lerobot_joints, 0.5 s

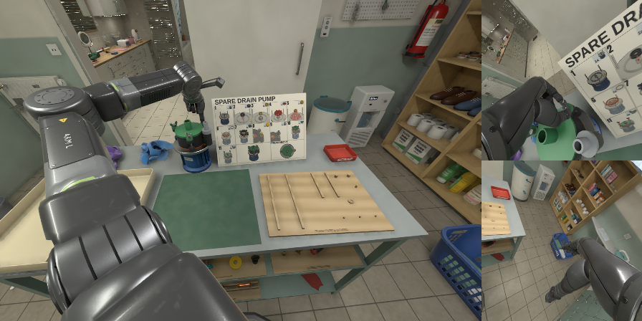R joints 6 125 30 105 117 -75 31, 376 -332 449, 0 0 -100, 100 0 0, 96, tips 15 -12 123, 21 106 124, 4 106 125, -13 107 122, -28 104 102. L joints -8 100 9 85 69 -68 58, 420 660 205, 0 0 -100, -57 -82 0, 3, tips 19 -33 124, 16 -58 126, 7 -44 67, -10 -40 60, -21 -40 54. Torso joints 312. Base. Head 45 40. Camera 64 62 561, 52 54 -66, 71 -71 -2
{"right_j1.pos": 5.6, "right_j2.pos": 125.3, "right_j3.pos": 30.0, "right_j4.pos": 105.5, "right_j5.pos": 116.8, "right_j6.pos": -75.2, "right_j7.pos": 30.9, "right_grip.pos": 100, "right_thumb_x.pos": 14.9, "right_thumb_y.pos": -12.0, "right_thumb_z.pos": 123.1, "right_index_x.pos": 21.1, "right_index_y.pos": 105.7, "right_index_z.pos": 124.2, "right_middle_x.pos": 3.9, "right_middle_y.pos": 106.3, "right_middle_z.pos": 125.3, "right_ring_x.pos": -12.5, "right_ring_y.pos": 106.7, "right_ring_z.pos": 121.6, "right_little_x.pos": -28.2, "right_little_y.pos": 104.4, "right_little_z.pos": 102.2, "left_j1.pos": -8.1, "left_j2.pos": 100.2, "left_j3.pos": 8.7, "left_j4.pos": 85.1, "left_j5.pos": 69.4, "left_j6.pos": -68.2, "left_j7.pos": 58.1, "left_grip.pos": 3, "left_thumb_x.pos": 19.2, "left_thumb_y.pos": -32.8, "left_thumb_z.pos": 124.1, "left_index_x.pos": 15.7, "left_index_y.pos": -58.3, "left_index_z.pos": 125.5, "left_middle_x.pos": 6.7, "left_middle_y.pos": -43.6, "left_middle_z.pos": 67.4, "left_ring_x.pos": -9.7, "left_ring_y.pos": -39.9, "left_ring_z.pos": 59.9, "left_little_x.pos": -21.0, "left_little_y.pos": -39.5, "left_little_z.pos": 54.4, "t1.pos": 311.7, "forward.pos": 0.0, "left.pos": 0.0, "turn_left.pos": 0.0, "pan.pos": 45.1, "tilt.pos": 40.0}

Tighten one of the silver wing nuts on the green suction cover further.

{"right_j1.pos": 5.7, "right_j2.pos": 125.3, "right_j3.pos": 29.9, "right_j4.pos": 105.5, "right_j5.pos": 116.7, "right_j6.pos": -75.2, "right_j7.pos": 30.8, "right_grip.pos": 100, "right_thumb_x.pos": 14.9, "right_thumb_y.pos": -11.9, "right_thumb_z.pos": 123.1, "right_index_x.pos": 21.1, "right_index_y.pos": 105.6, "right_index_z.pos": 124.3, "right_middle_x.pos": 3.9, "right_middle_y.pos": 106.2, "right_middle_z.pos": 125.3, "right_ring_x.pos": -12.6, "right_ring_y.pos": 106.7, "right_ring_z.pos": 121.6, "right_little_x.pos": -28.2, "right_little_y.pos": 104.3, "right_little_z.pos": 102.2, "left_j1.pos": 10.3, "left_j2.pos": 84.5, "left_j3.pos": 9.9, "left_j4.pos": 75.8, "left_j5.pos": 80.1, "left_j6.pos": -69.6, "left_j7.pos": -0.3, "left_grip.pos": 0, "left_thumb_x.pos": 12.2, "left_thumb_y.pos": -45.0, "left_thumb_z.pos": 120.0, "left_index_x.pos": 18.3, "left_index_y.pos": -43.4, "left_index_z.pos": 120.6, "left_middle_x.pos": 6.7, "left_middle_y.pos": -44.7, "left_middle_z.pos": 63.1, "left_ring_x.pos": -9.7, "left_ring_y.pos": -41.5, "left_ring_z.pos": 56.0, "left_little_x.pos": -21.1, "left_little_y.pos": -40.8, "left_little_z.pos": 51.4, "t1.pos": 311.5, "forward.pos": 0.0, "left.pos": -0.1, "turn_left.pos": 0.0, "pan.pos": 45.1, "tilt.pos": 40.0}
